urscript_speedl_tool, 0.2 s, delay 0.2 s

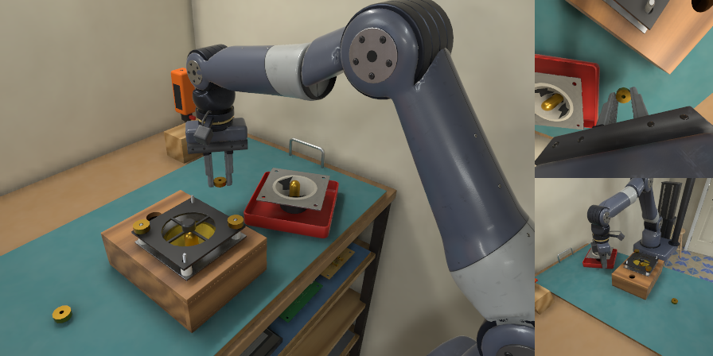R -94 420 669, 0 100 0, -98 0 -17, 25. Camera 511, 0 53 85, 100 0 0

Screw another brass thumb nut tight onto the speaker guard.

speedl(in_tool([0.000, 0.000, -0.005, 0.00, 0.00, -0.03]), a=5)
rq_move(255)
